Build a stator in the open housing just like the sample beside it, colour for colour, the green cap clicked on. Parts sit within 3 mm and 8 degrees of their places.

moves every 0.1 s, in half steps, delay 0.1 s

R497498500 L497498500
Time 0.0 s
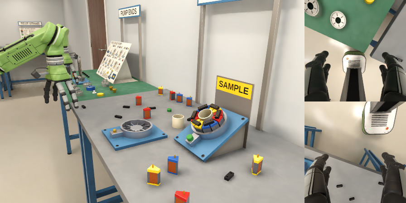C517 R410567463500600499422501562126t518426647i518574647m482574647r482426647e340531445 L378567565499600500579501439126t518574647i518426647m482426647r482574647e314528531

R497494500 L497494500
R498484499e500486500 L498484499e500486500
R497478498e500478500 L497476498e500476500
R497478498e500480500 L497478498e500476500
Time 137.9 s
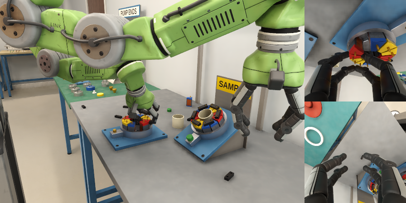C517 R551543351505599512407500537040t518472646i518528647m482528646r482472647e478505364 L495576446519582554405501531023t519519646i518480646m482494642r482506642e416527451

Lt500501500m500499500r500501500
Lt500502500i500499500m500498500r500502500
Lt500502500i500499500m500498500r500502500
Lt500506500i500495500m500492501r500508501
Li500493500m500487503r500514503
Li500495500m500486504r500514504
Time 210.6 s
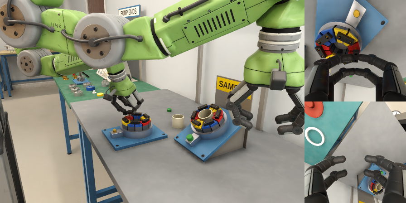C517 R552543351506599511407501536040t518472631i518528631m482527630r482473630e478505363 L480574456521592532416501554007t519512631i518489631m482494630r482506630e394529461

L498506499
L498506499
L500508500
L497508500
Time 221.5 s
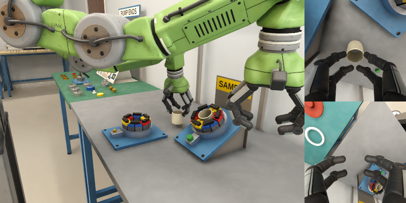C517 R552543351506599511407501536040t518472631i518528631m482527630r482473630e478505363 L526573466516596521417501555040t518528647i518471647m482487644r482513644e437524456

L419432462499532502500t500495499i500507499m500493502r500507502
L405440455500536500500e415492499
L398450454502538501500t500492499i499511498m500501500r500499500
L399464456500538503500t500491498i499513497m500504499r500496499
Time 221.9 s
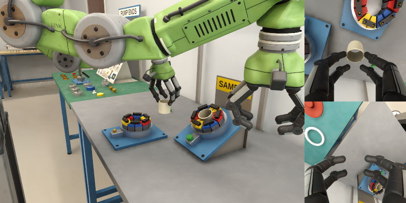C517 R552543351506599512407501536040t518472631i518528631m482527630r482473630e478505363 L509560458521596517432502573041t518528647i518471647m482479646r482521646e419523455

L405478457500534503500t500492498i499512497
L421500463500526503500t500493498i499510498m500501500r500499500
L441516473500518503500t500495498i499509498m500497500r500503500
L466528483499510502500t500496499i499507499m500496501r500504501
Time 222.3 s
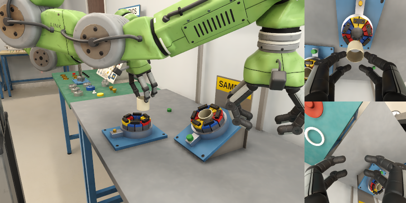C517 R552543351506599511407501536040t518472631i518528631m482527630r482473630e478505363 L492557449524596513449501586040t518528647i518471647m482482645r482518645e404523457

L485530494499506502500i499507499m500496501r500504501
L494520501t500493499i499510498m500501500r500499500
L497506500t500491498i499514497m500505499r500495499
Li499514496r500494498
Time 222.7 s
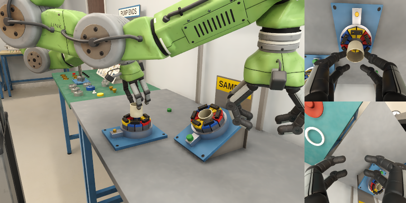C517 R552543351506599511407501536040t518472631i518528631m482527630r482473630e478505363 L489562447523597512452501588041t518528647i518471647m482480646r482520646e402525458

Li499512497m500503499r500497499
Lt500494499i499509498m500498501r500503501
L494500501t500495499i499507499m500495501r500505502
L493502503i499507499m500495501r500505501
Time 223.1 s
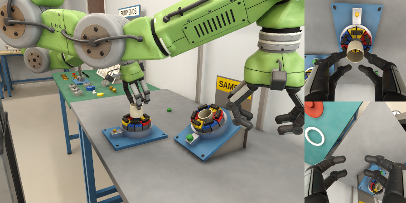C517 R552543351506599511407501536040t518472631i518528631m482527630r482473630e478505363 L489562447523597512452501588041t518528647i518472647m482482645r482518645e402525458

L495506504t500496499i499506499m500496501r500504501
L496510502i499506498m500497500
L498512499t500495499i499507498m500499500r500501500
L500512497t500493498i499510497m500502499r500498499
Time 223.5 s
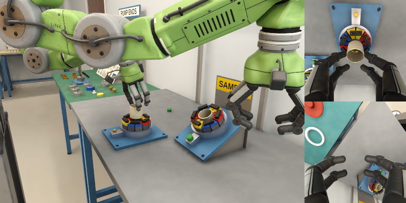C517 R552543351506599511407501536040t518472631i518528631m482527630r482473630e478505363 L488564448523597512452501588041t518528647i518471647m482478646r482522646e401525458

L500512500t500491498i499512497m500506499r500495498
L496514502t500490498i499514497m500507498r500493498
L496516502t500490497i499514496
L497522500i499513497m500502499r500498499
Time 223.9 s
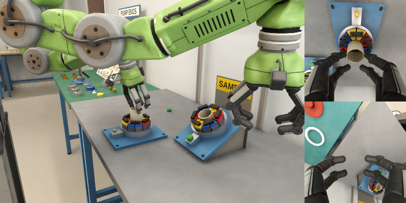C517 R552543351506599511407501536040t518472631i518528631m482527630r482473630e478505363 L489566447523597512452501588040t518528647i518472647m482483644r482517644e401526458

L497522500t500492498i499511498m500499501r500501501
L497518500t500494498i499509498m500497501r500504501
L497514500t500494499i499509498m500496501
L497508500t500495499i498508498m500496501r500504501
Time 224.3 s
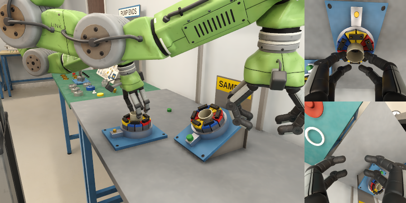C517 R552543351506599511407501536040t518472631i518528631m482527630r482473630e478505363 L489571447523597512452501588040t518528647i518471647m482482645r482518645e400528458

L496504502t500494499i498509498m500499500r500501500
L496502502t500492498i498511497m500502499r500498499
Lt500491498i498513497m500504499r500496499
L497500500i498513497
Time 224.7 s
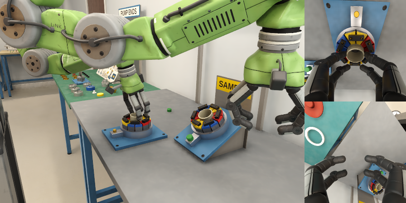C517 R552543351506599511407501536040t518472631i518528631m482527630r482473630e478505363 L488572448523597512452501588040t518528647i518472647m482481645r482519645e400528458

Li498513497
Li498512497m500500501
Lt500494498i499508498m500499500r500501500
Lt500498500i500503500r500501500
Lt500501500i500499500
